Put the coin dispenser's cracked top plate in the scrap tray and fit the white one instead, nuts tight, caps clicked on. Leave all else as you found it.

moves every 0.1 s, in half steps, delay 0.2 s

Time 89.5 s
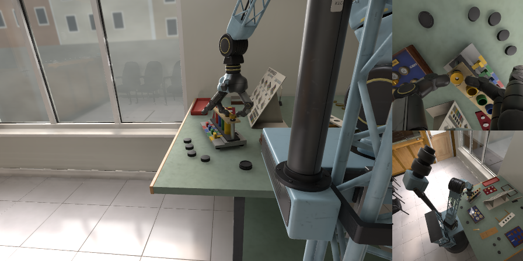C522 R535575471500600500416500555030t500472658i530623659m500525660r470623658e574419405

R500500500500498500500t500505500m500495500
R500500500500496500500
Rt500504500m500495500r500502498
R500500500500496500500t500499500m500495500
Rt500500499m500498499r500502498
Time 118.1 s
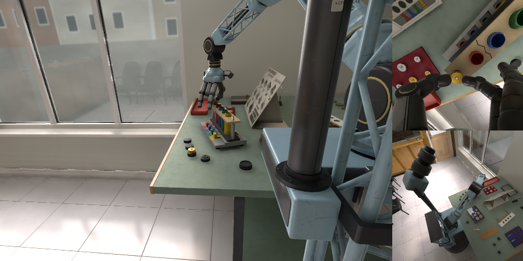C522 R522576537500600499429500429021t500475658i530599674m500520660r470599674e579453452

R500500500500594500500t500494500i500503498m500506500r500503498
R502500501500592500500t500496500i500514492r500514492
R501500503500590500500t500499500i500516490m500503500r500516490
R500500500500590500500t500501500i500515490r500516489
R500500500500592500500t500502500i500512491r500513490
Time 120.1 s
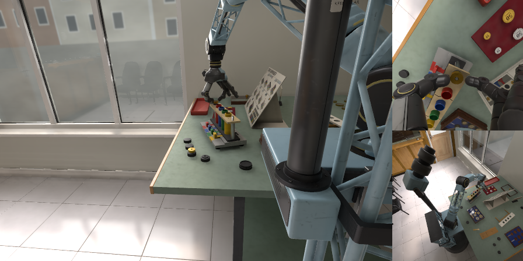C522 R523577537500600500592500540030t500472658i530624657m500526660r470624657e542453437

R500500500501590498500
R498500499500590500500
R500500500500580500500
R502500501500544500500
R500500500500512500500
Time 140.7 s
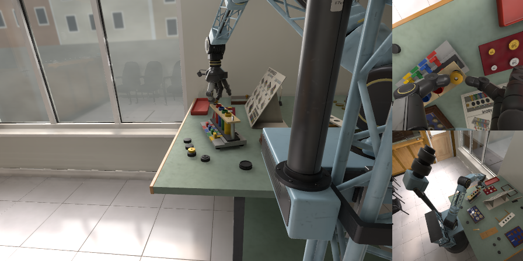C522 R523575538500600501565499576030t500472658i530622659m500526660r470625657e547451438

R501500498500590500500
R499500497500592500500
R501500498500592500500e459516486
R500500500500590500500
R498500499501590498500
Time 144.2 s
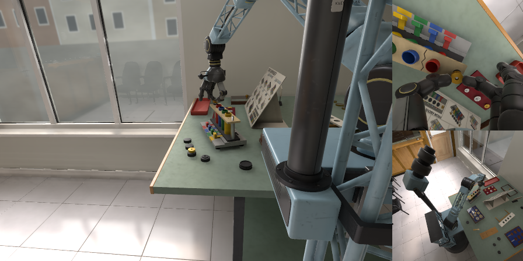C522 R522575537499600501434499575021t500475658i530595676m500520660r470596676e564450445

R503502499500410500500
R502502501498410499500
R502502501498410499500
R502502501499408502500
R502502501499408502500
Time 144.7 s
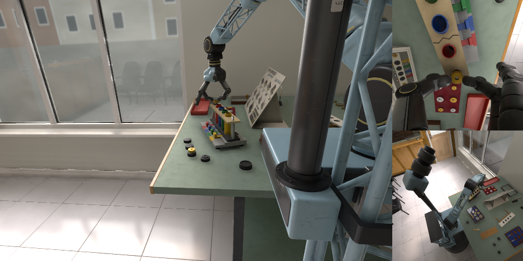C522 R522575537500600500400500497021t500476658i530595676m500520660r470596676e573451448

R502502501500410500500
R502502501500410500500
R502502501500434500500
R502502501500470500500
hold
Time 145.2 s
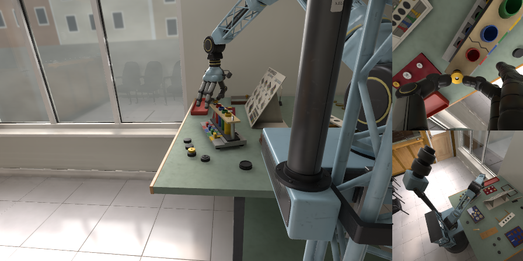C522 R522575537500600499436499423021t500476658i530595676m500520660r470596676e582453452

hold
R502502501500506500500t500505498m500493497
R500502500500514500500t500501499m500498499
R499502502500544500500t500499500m500501500
R499502502500576500500
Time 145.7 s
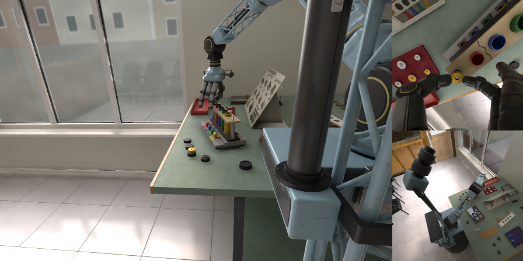C522 R522575537500600499440499420020t500476658i530595676m500520660r470596676e582453452

R499500502500592500500t500498500m500501500e459490483
R500500500500594500500t500498500m500501500
R500500500500592500500t500496500m500503500
R502500501500590500500t500497500i500511494m500504500r500511494
R502500501500590500500t500498500i500519490r500517490
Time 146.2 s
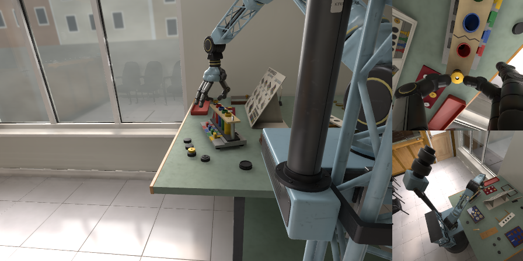C522 R522575537499600500402499482024t500474658i530595676m500522660r470596676e572451448

R500500500500592500500i500523486r500520487
R500500500500592500500i500515489r500516489
R500498500500590500500i500510492r500513490
R500498500500590500500i500508493
R500500500500592500500i500509492r500505496
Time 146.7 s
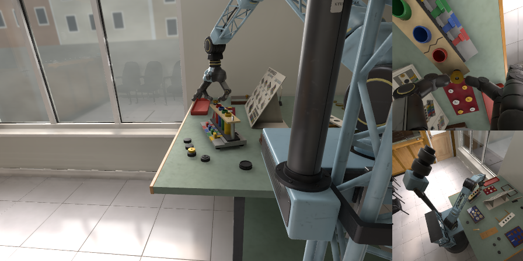C522 R522575538499600500423499564030t500472658i530617664m500525660r470618662e564450445

R502500501498592499500i500505496
R502500501498590499500
R503500499500590500500
R501500498500590500500
R501500498501590498500
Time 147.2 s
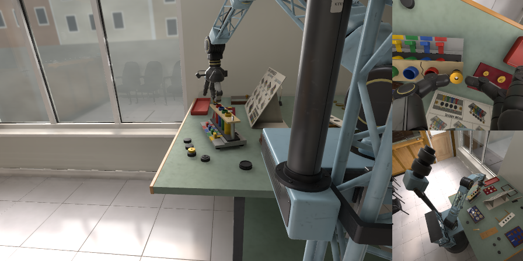C522 R523575538499600500500500600030t500472658i530624657m500525660r470625657e555450441

R503500499501590498500
R501500498500592500500
R503498499500592500500e460508484
R501500498500590500500
R499500497501590498500
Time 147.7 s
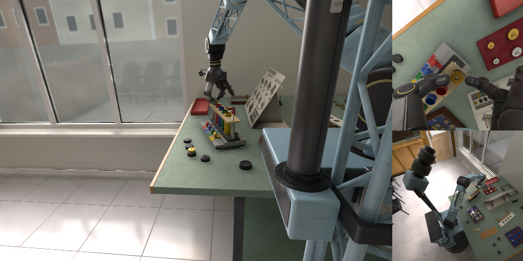C522 R523575537500600500577500564030t500472658i530625657m500525660r470625657e545452437

R503500499501590498500
R501500498500590500500
R498500499500590500500
R498500499500590500500
R500500500500566500500
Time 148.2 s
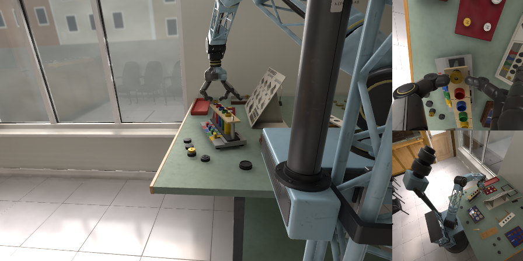C522 R523575537500600500598500482030t500472658i530625657m500525660r470625657e536455434

R502500501500530500500
R502500501
hold
Rt500501500
Rt500504500m500496500
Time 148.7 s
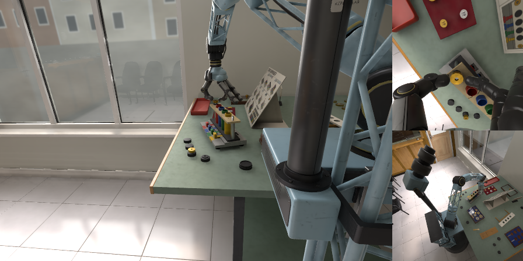C522 R523575537500600500584500445030t500472658i530625657m500525660r470625657e533456433

R501502498501496498500t500505500m500495500
Rm500495500
R501500498500496500500t500499500m500495500
R501500498m500499500
R501500498500496500500t500501499i500498502m500496498r500499501
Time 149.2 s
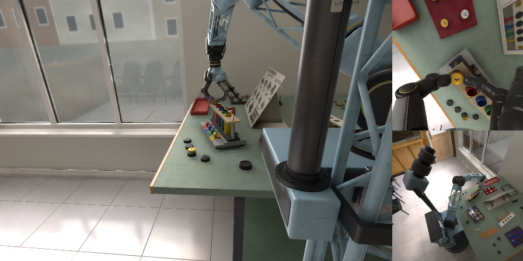C522 R523576537501600500585499447023t500475658i530625657m500521660r470625657e533456433

R500500500500474500500t500503499i500495505r500496503
R500500500500438500500t500504499i500494505m500495498r500495505
R501500503500416500500i500495504r500495504
R501500503500410500500i500496503r500493505
R501502503500408500500i500495504r500494505
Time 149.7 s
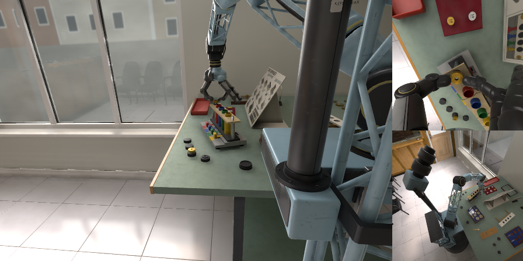C522 R523575537501600501597499477021t500475658i530620661m500520660r470620661e537454434

R499502502500406500500i500494504r500494504e530492512
R499502502500406500500r500495503
R499502502499408502500i500497502r500498501
R499502502499408502500i500498501r500499501
R499502502500408500500
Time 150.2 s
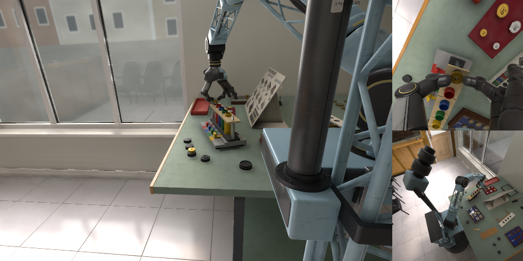C522 R523575537501600501579499561021t500475658i530612667m500520660r470611667e547451438

R499502502500408500500
R500502500500406500500
R498502499500406500500
R498502499500408500500
R498502499499408502500
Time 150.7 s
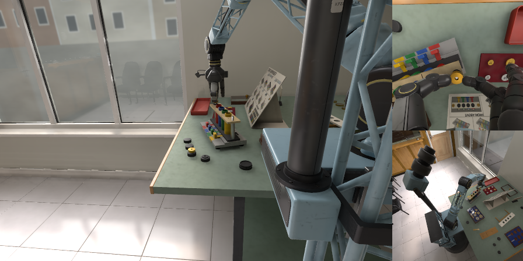C522 R523575538500600501502499600021t500475658i530610668m500520660r470611668e556450441

R498502499497408501500e528502515
R498502499498408499500
R499502497500406500500
R501502498499406502500
R501502498500408500500
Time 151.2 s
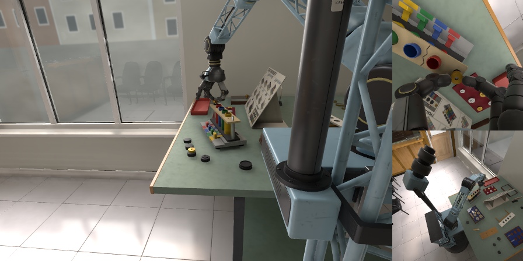C522 R522575538500600500424500564021t500475658i530610667m500519660r470611668e565450445

R501502498500408500500
R501502498500408500500
R503502499500408500500
R501502498500408500500
R501502498500406500500
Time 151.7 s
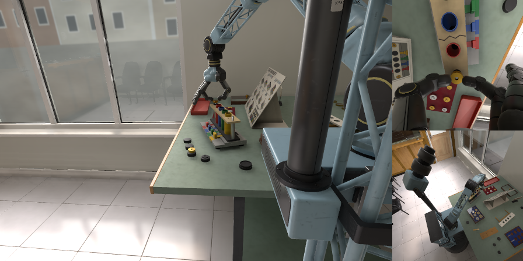C522 R522575537500600500404500472021t500475658i530610667m500519660r470611668e574451449

R500502500499418502500
R502500501500456500500
R502496501500488500500
R500494500
R502494501t500504498i500499501m500495498r500499500
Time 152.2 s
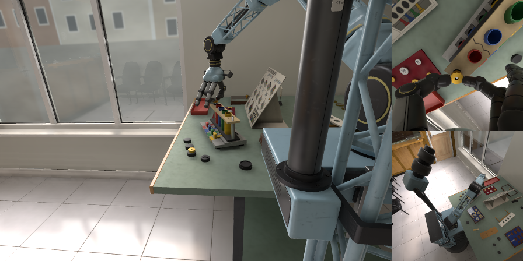C522 R522575537500600500434500425021t500475658i530610667m500520660r470611668e580453452

Rt500505498i500497502m500494498r500498501
Ri500495503m500493497r500496502
Rt500506498i500494504m500492497r500494504
Rt500506497i500493504m500491496r500493504
R500494500t500507497i500493504m500490496r500492504
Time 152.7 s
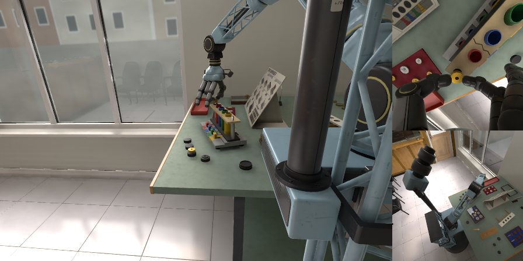C522 R522574537500600499433499425020t500476658i530607670m500520660r470608669e581452452

R498476499i500494503m500489495r500494503
R494460491500502500500i500494503r500494503
R479454470500510500500
R459462448500520500500
R441478429500528500500
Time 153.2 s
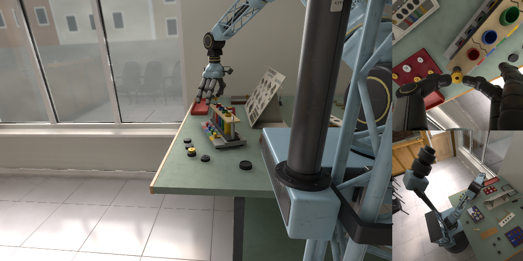C522 R521568536500600499432499427020t500476658i530598675m500520661r470598675e580448448

R435496419498532499500i500498501r500498501
R436512417498532499500
R436522417498532499500
R437530420500532500500
R435538423500530500500
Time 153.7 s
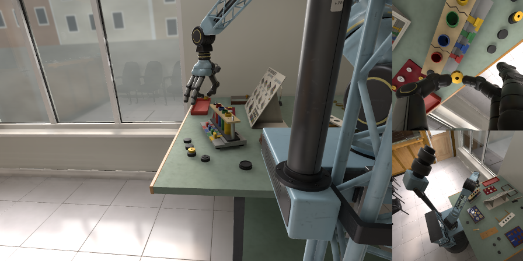C522 R505566515500600499415500448020t500476658i530595676m500520661r470595676e570440437

R439548424500528500500
R444558427499526502500
R450566437499524502500
R459572453500520500500
R473570468500512500500e455526504
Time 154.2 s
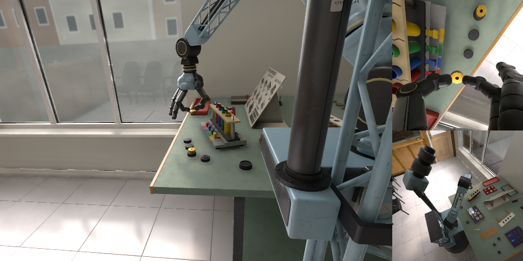C522 R489579495500600500404499474020t500476658i530595676m500520661r470595676e557441433

R487560483
R497546493499502502500
R501530498
R500514500
hold
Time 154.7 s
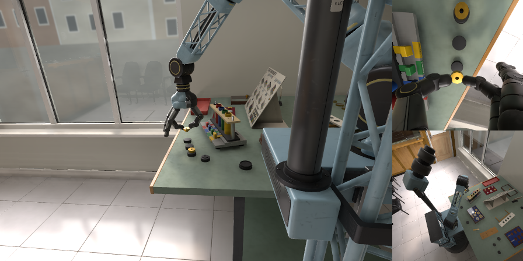C522 R484597489500600499402500482020t500476658i530595676m500520661r470595676e549447435

hold
hold
R503510499
R503522499
R500528500
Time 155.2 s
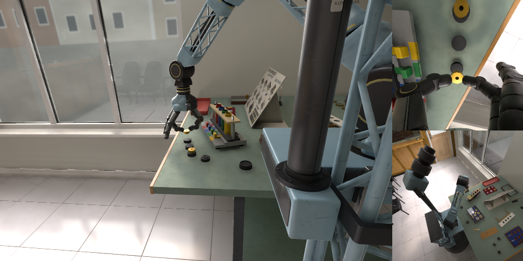C522 R484598489499600499402499482020t500476658i530595676m500520661r470595676e549448436

R500526500
R501520498
R501512498
R501506498
hold
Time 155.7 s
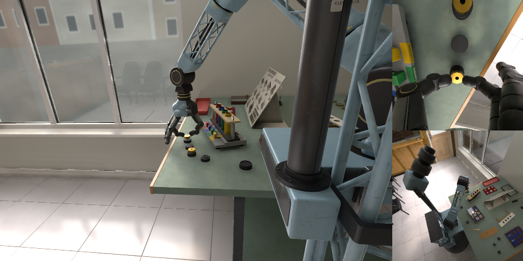C522 R484604489499600499402499482020t500476658i530595676m500520661r470595676e547451438

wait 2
R500500500t500503498m500494497
R500500500500502500500t500500501m500499500
R500500500500504500500t500499500m500501500
R503496499t500499500
R503482499500502500500t500498500m500502500
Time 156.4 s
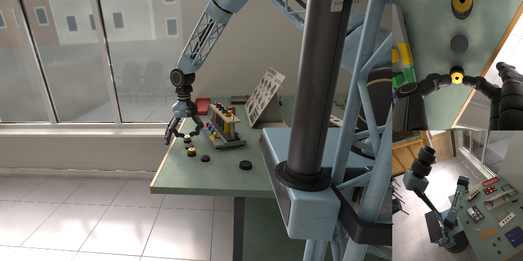C522 R484604489499600499401499483020t500476659i530595676m500520661r470595676e546451438

R502464501t500496500i500512494m500505500r500512494
R505444508i500517491m500505500r500517491
R511432516t500498499i500517490r500519489
R523422527i500515490m500502499r500515490
R533420538i500513490r500511491
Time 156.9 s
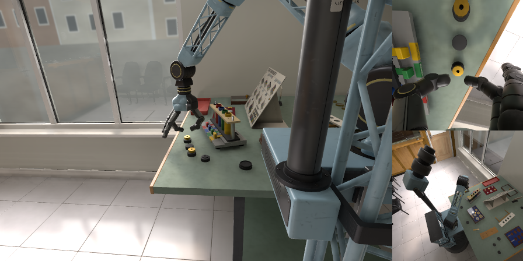C522 R485593490499600499401499484029t500472658i530610669m500525661r470611668e551446435

R542424550500500500500i500510492r500507494
R546434558r500505496
R552442564i500504496r500503497
R556450569501498498500i500502498r500505496
R558458572i500502498
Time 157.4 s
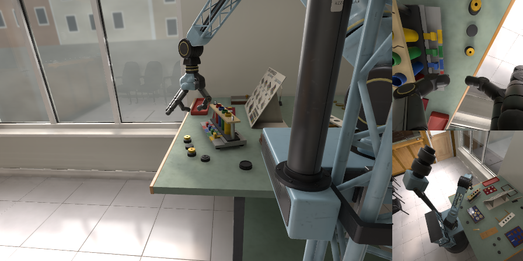C522 R497574504499600499401499484030t500472657i530623658m500526660r470621660e562439434

R557462574i500504497
R559470575
R562480575i500502498r500501499
R560490573500498500500
R553498569
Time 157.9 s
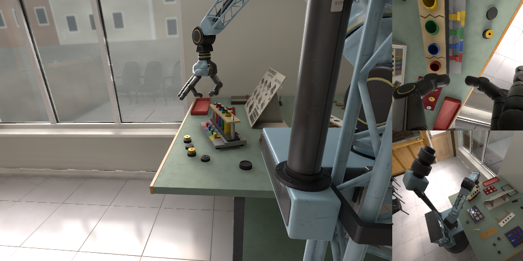C522 R514564526500600499402499483030t500472658i530625656m500526660r470624657e571442439

R541516555
R530530538
R516532520
R506526506
R501514498
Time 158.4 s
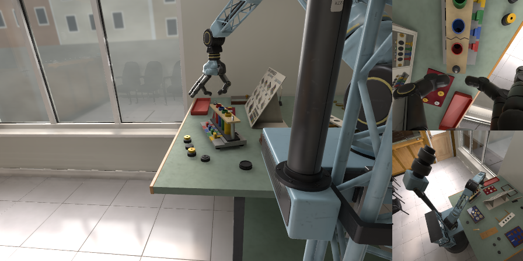C522 R522569538499600499402499482030t500472658i530625656m500526660r470625657e575449447

hold
hold
hold
hold
R498512499t500503500m500497500
R498526499t500501500i500499501m500498500r500499501
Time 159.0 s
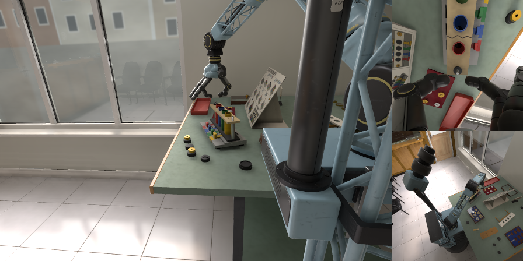C522 R522571537500600500402500482030t500472658i530625656m500526660r470625657e574449448

R498534499t500503499i500495505m500495498r500495504
R498532499t500502500i500499500m500498500r500499500
R501524498t500501500i500500499m500498500r500500499
R500518500t500503499i500497503m500495499r500497502
Rt500501501i500502498m500500501r500502499
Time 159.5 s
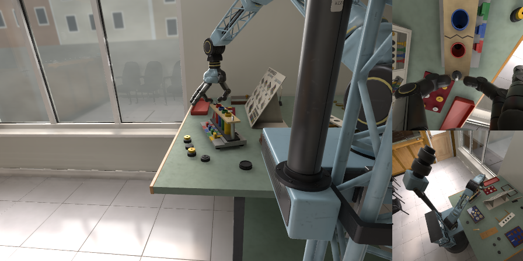C522 R522578537500600500402500482024t500475657i530622658m500522659r470622658e573452450

R500502500t500502500i500501500m500498500r500501500
Rt500500501i500502498m500503501r500503498
hold
Rt500501500i500502498m500499501
Rt500505500m500495501
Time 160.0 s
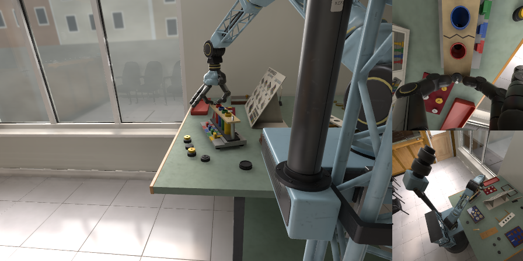C522 R522580537500600500402500482022t500476658i530624658m500521660r470625657e573453450

Rm500495500
Rt500505500m500495500
Rt500499499m500498499
Rt500501498i500498502m500496498r500499501
Rt500503497i500493506m500493496r500495504
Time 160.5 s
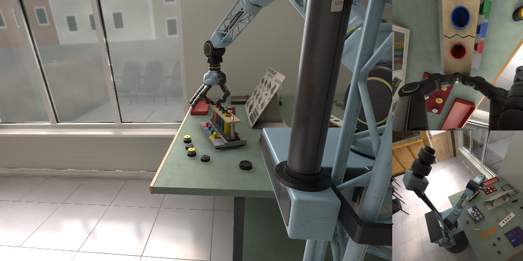C522 R522580537500600500402500482015t500479658i530625657m500517660r470625657e573453450

Rt500504497m500493496r500492507
R501498498i500492506r500493506
R500494500t500505498i500492506m500492497r500492506
R500488500i500492506r500491506
R500484500i500492505r500493505
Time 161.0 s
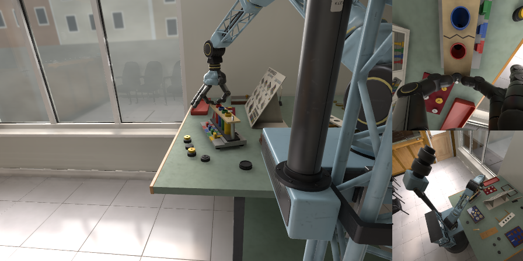C522 R522579537500600500402500482015t500478658i530615665m500517660r470616664e573453450

R500480500i500492505m500492496r500492505
R503476499i500492505r500492505
R501472498i500492505
R495468492i500493504r500495503
R490464482
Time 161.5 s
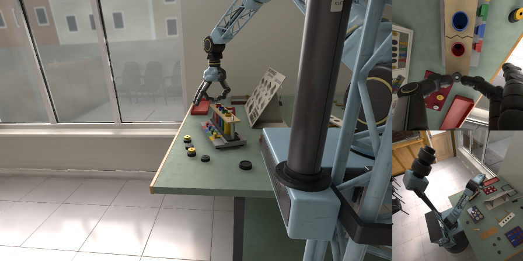C522 R522573537500600500402499482015t500479658i530603673m500517660r470604672e574450448

R481466459
R469472440e486462458
R459484422e482458453
R453494409499500502500e485460453
R448504406
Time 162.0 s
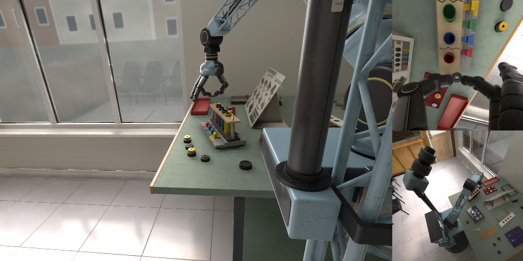C522 R516566524499600500402499482015t500479658i530599675m500517660r470601674e572441439

R448512406
R447520407497500501500
R452526408
R452532411498500503500
R451536412
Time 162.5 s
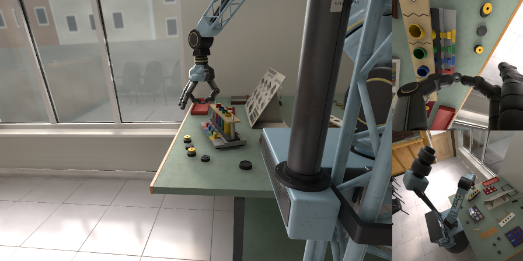C522 R501571496498600499402498482015t500479658i530599675m500517660r470601674e566434428

R454546419
R455556424
R462566433499500502500
R470570443
R482568460
